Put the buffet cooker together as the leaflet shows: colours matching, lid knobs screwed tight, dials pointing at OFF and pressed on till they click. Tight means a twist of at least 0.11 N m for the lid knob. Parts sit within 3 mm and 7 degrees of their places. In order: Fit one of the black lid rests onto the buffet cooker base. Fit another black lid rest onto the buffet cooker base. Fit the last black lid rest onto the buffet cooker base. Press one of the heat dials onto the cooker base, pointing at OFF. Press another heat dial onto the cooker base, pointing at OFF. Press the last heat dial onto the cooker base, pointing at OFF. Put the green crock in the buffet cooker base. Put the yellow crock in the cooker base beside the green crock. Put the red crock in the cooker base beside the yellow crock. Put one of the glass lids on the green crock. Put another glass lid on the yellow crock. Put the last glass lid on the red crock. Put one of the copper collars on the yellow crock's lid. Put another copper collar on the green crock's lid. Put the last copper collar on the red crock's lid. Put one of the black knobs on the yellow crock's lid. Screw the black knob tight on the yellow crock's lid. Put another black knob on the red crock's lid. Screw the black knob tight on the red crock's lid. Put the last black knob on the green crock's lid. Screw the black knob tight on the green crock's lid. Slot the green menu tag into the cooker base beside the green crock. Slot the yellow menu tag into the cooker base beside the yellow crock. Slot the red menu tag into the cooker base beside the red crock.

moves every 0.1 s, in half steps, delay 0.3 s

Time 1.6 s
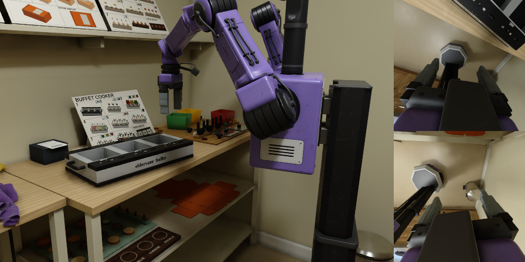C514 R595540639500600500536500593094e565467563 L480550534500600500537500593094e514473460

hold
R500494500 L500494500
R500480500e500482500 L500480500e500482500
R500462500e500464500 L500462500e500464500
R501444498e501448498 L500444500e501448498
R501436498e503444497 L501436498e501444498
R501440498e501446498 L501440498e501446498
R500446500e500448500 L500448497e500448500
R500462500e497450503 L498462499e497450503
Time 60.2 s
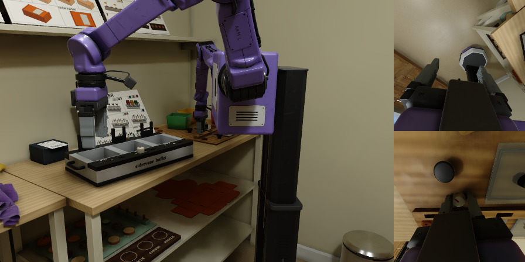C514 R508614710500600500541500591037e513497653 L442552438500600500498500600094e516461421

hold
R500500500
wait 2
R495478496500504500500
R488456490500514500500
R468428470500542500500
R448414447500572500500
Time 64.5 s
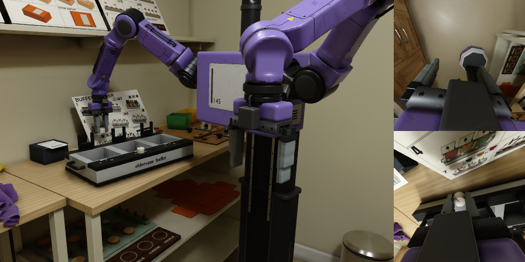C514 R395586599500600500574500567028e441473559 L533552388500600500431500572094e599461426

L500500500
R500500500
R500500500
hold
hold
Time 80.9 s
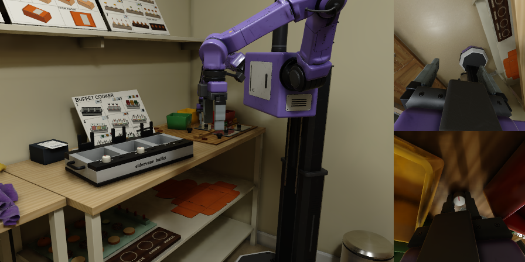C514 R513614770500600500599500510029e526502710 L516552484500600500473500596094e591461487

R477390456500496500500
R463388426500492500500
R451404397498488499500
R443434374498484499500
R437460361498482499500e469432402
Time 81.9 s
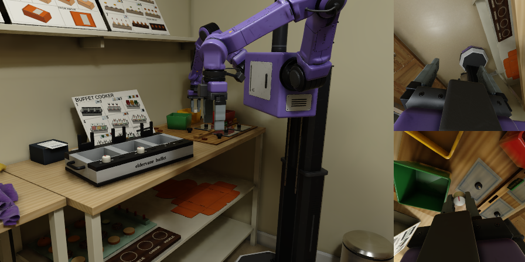C514 R497588737499600501597500524029e517472681 L516552484500600500473500596094e591461487

R452492345497480500500e496472404
R456492343498482499500e500474402
R459494343498482499500e504478403
R462494343498482499500e510482403
R464494342497480500500e514488404
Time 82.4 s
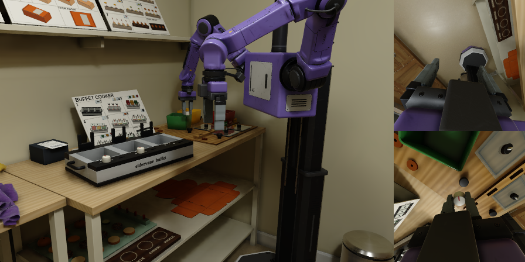C514 R486586705500600501593500537029e515466661 L516552484500600500473500596094e591461487

R469494341497480500500
R471494340497480500500
R475494339499482502500
R478494339500482500500
R481496338500482500500
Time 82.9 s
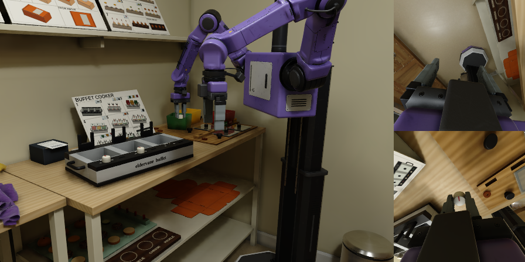C514 R479585673500600500587500549029e518463640 L516552484500600500473500596094e591461487

R482496337498480499500e530500444
R485498337497480500500e522496471
R488498336497480500500e515494492
R491498339497482500500e506498490
R495500337497482500500e500506487
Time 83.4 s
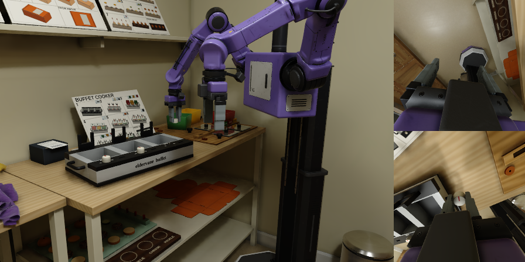C514 R475584639500600501580499560029e525463625 L516552484500600500473500596094e591461487

R498502337497482500500e492514485
R501508337497480500500e482522487
R503512344497484500500e475528486
R504520361497488500500e469536484
R505530399499492502500e468538485
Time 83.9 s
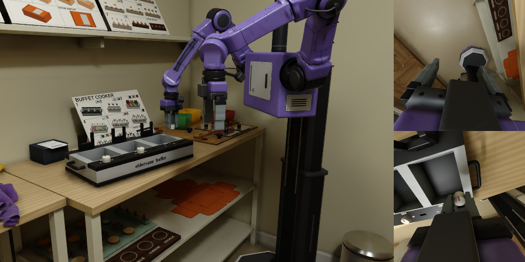C514 R474584606500600501571500570029e525464621 L516552484500600500473500596094e591461487

R504538440
R502530473
R499518492
hold
hold
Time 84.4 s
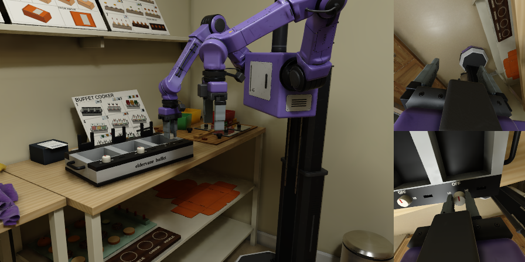C514 R474590586500600500566500575029e519471618 L516552484500600500473500596094e591461487

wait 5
R499498502
hold
hold
R500502500
R500508500500502500500
R500512500
R499514502
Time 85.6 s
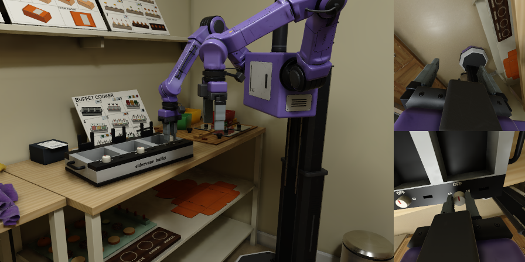C514 R474591586499600500566500575029e519472618 L516552484500600500473500596094e591461487

R499514502500502500500
R499514502
R500514500
R500514500
R500516500e486512504
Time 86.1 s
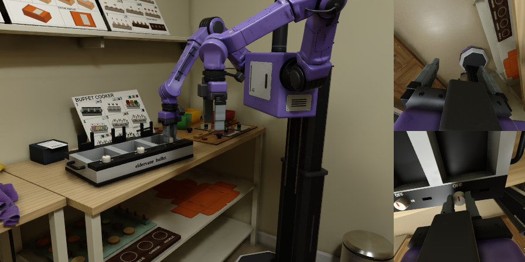C514 R474593586500600500567500574029e518474617 L516552484500600500473500596094e591461487

R500516500
R500514500
R500516500
hold
R498500499 B500500500
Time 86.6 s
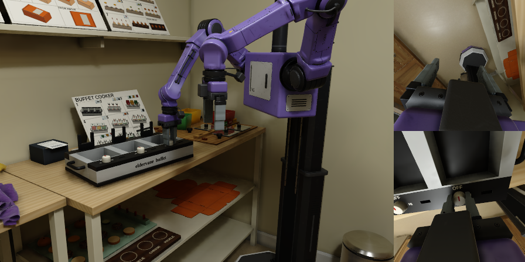C514 R474596586500600500568500574029e516475617 L516552484500600500473500596094e591461487

R500500500
hold
R500500500
hold
hold
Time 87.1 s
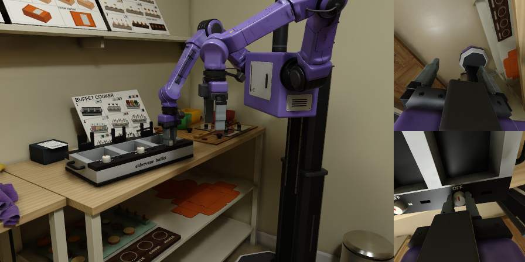C514 R474596586500600500568500574029e516475617 L516552484500600500473500596094e591461487

R499500502498500499514
R500500500498500499513
hold
hold
R502500501
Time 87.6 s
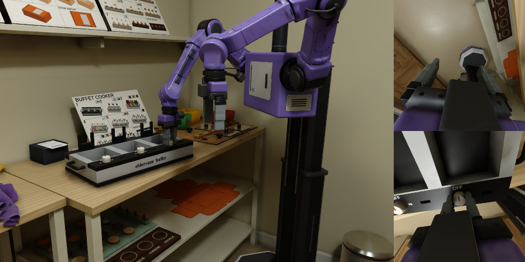C514 R474596586500600500568500574043e516475618 L516552484500600500473500596094e591461487

hold
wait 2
R500480500
R499460504
R493444523501498498500
R487442552501496498500
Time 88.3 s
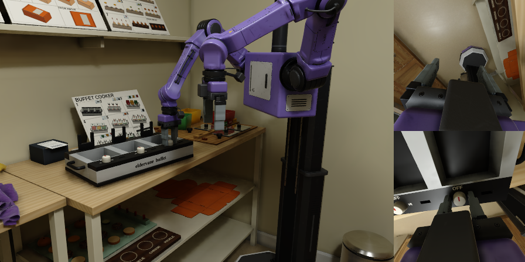C514 R474596586500600499568500574042e516475618 L516552484500600500473500596094e591461487

R474452594501492498500
R467464630501488498503
R464476654501486498500
R467484664504486498494
R471488665504484498500e491486606
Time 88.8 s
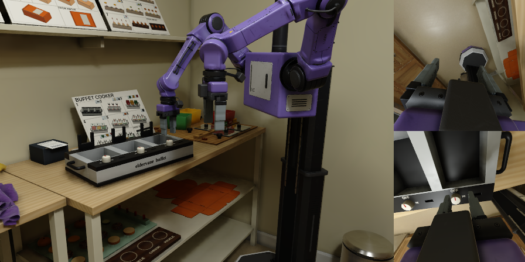C514 R470585599500600500565500576043e518467628 L516552484500600500473500596094e591461487

R475490666504484498500
R480494667503484500500
R483496670503484500495
R487498671503484500500
R493498671504484498500
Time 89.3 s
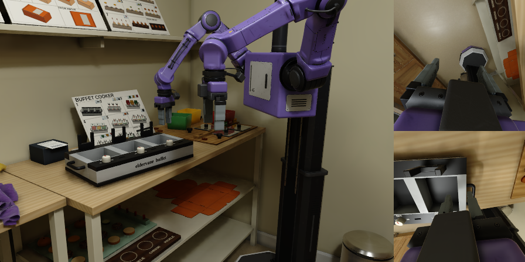C514 R464582633501600501556498583037e516464650 L516552484500600500473500596094e591461487

R497498672504486498500
R501498670504486498500e521514598
R504498670504484498500e526518599
R508500671504484498503e530522594
R513502672503484500500e532526588
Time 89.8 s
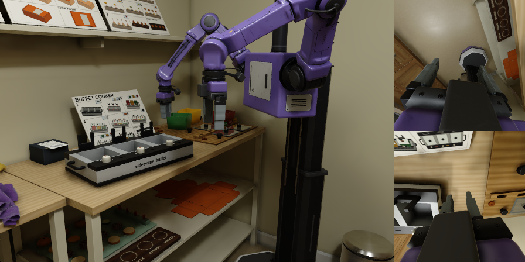C514 R463581668502600503546497589032e519465671 L516552484500600500473500596094e591461487

R518504672504484501500e534530583
R522504670506484500495e537534580
R526508668506486500500e529534565
R529512660504488498500e513530543
R527518643503490500500e502530531
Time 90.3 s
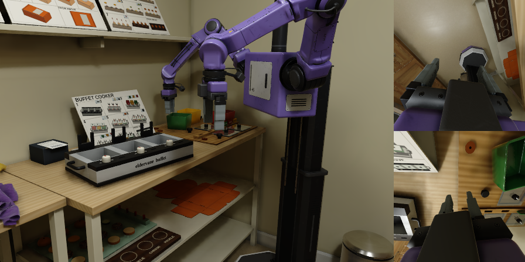C514 R466582703502600504535495593030e526471691 L516552484500600500473500596094e591461487

R520528602
R511536560
R503530527
hold
hold
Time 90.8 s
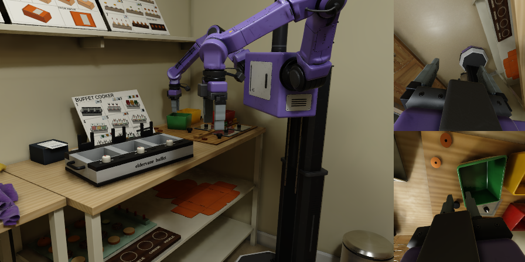C514 R471587729502600505529494596030e528478699 L516552484500600500473500596094e591461487

hold
R501498498
hold
hold
R503520500500498500500
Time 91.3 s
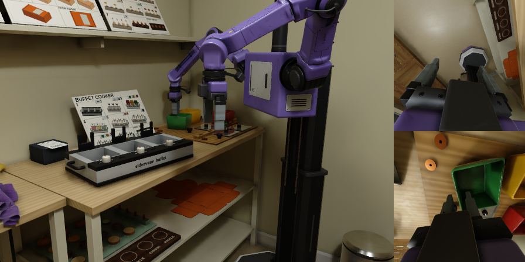C514 R471589731502600506529493595030e527479699 L516552484500600500473500596094e591461487

R504542498500496500500
R504556498
R501552498
R500534500
hold
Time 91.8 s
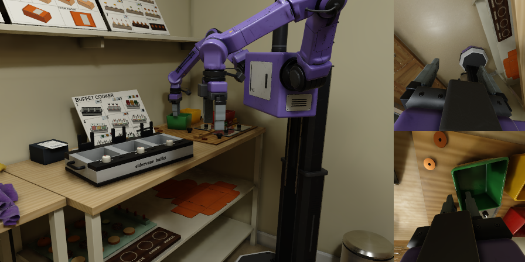C514 R471594730502600506528493596030e526482700 L516552484500600500473500596094e591461487

hold
hold
R502500501500500500470
R502500501
hold
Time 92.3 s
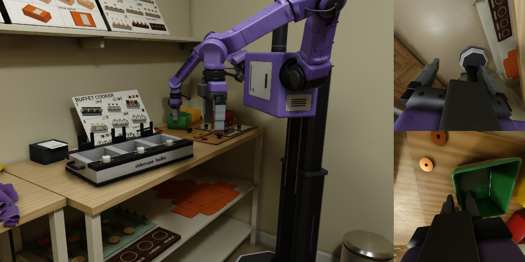C514 R471598730502600506527493596030e524485701 L516552484500600500473500596094e591461487

hold
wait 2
R500478494
R497454485
R491426452502504501500
R488412416503508500500
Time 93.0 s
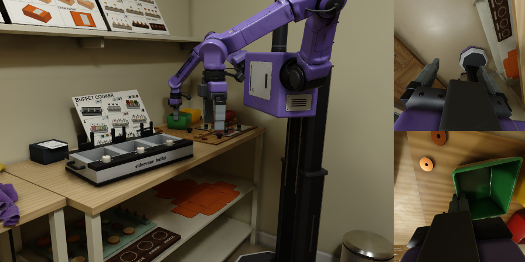C514 R472598730502600506527494596005e525484701 L516552484500600500473500596094e591461487

R483408382503512500500
R480414364503512500500e501426419
R478426357503514500500
R478436354501514498500
R478442351500516500500
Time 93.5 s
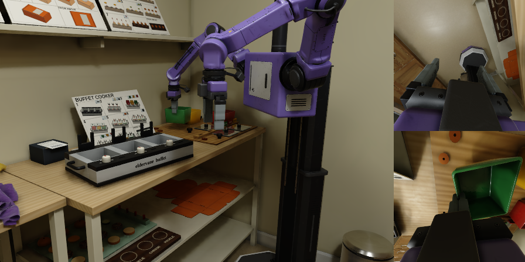C514 R469582714502600506533494594005e526470690 L516552484500600500473500596094e591460487

R478446348500514500500
R477450346502514501500
R477452346503514500500e495474411
R479454344501516498500
R477456346500516500500
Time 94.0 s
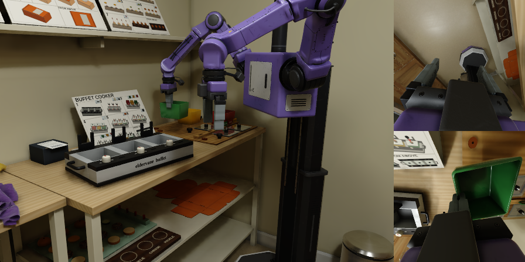C514 R464571683502600506544494590005e525460671 L516552485500600500473500596094e591461487

R477460346500516500500
R476464344502516501500
R478468341503516500500
R477472340502516501500
R477482340500516500500
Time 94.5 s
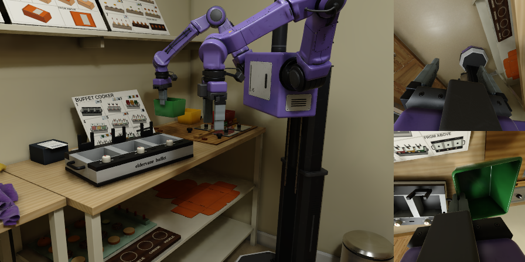C514 R459562652503600505554494584005e524457653 L516552485500600500473500596094e591461487

R477492340500514500500
R477512343500514500500
R479532350500514500500
R483564369500512500500
R487590396
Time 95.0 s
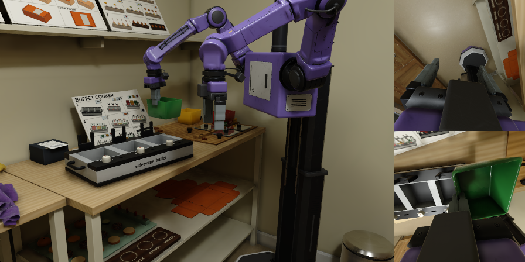C514 R454560619504600505564494577005e521462635 L516552484500600500473500596094e591461487

R492596435
R496584468
R499550492
R503524500501502498500
hold
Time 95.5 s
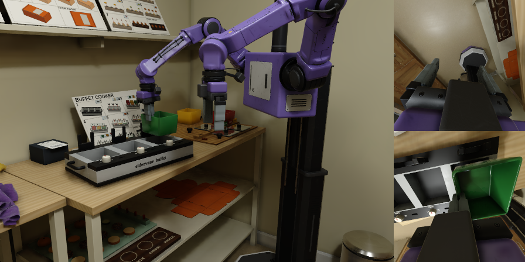C514 R451576599504600505568494573005e514474622 L515552484500600500473500596094e591461487

hold
hold
hold
hold
hold
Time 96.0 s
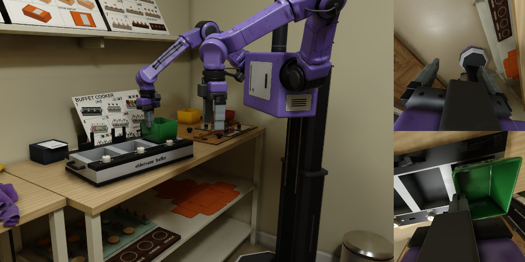C514 R451580599504600505568494573005e513476621 L516552484500600500473500596094e591461487

R504494501
hold
R504494501503500497500
hold
hold
hold
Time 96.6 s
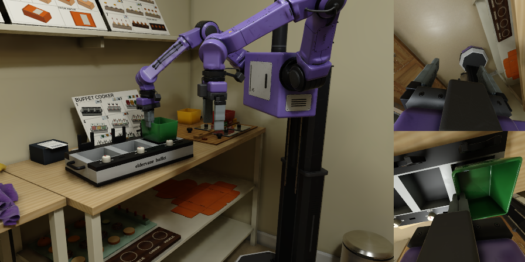C514 R451579599504600505568494573005e513476621 L516552484500600500473500596094e591461487

R500524500
R499550502502498501500
R500568500
R499568502
R502558501
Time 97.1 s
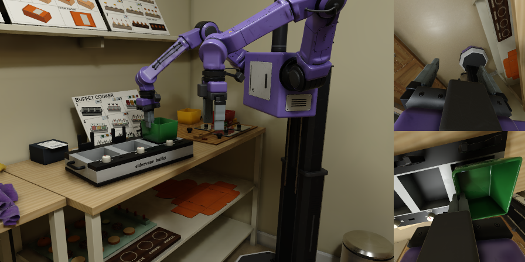C514 R451583599504600505568493573005e512478621 L516552484500600500473500596094e591461487

R503550503
R503530503
R502514501
hold
hold
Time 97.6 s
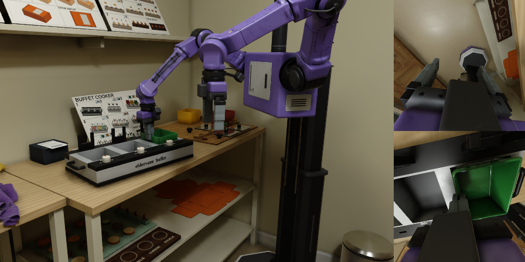C514 R451596599504600505568494573005e508486619 L515552484500600500473500596094e591461487

hold
R503502500500500500515
R503502500500500500512
hold
hold
hold
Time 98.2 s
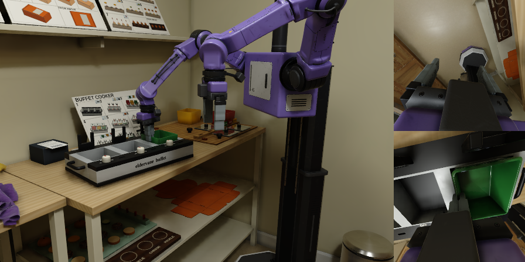C514 R451596599504600504568494573020e508486620 L516552484500600500473500596094e591461487

hold
R500480500
R502458501
R502434507
R506424521500504500500
R517422557500512500500
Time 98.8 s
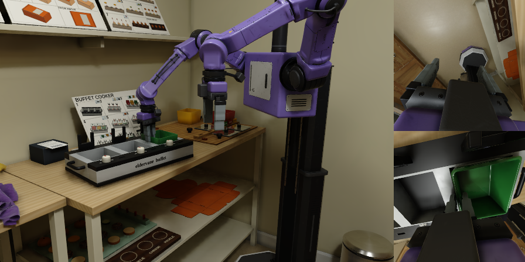C514 R451593599504600505568494573017e508484620 L516552484500600500473500596094e591461487

R527430594499520502505
R538446628499528502500
R542462644499532502500e534430574
R545476653499534502500
R544486654499534502500
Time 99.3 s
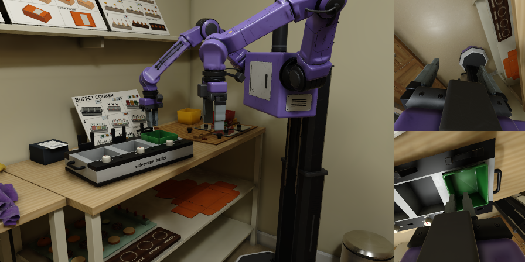C514 R454579611503600504574495567022e515470627 L516552484500600500473500596094e591461487

R545494653499534502500
R545498653499536502500
R547500654499536502505
R545502655500536503503
R545504655500534503500
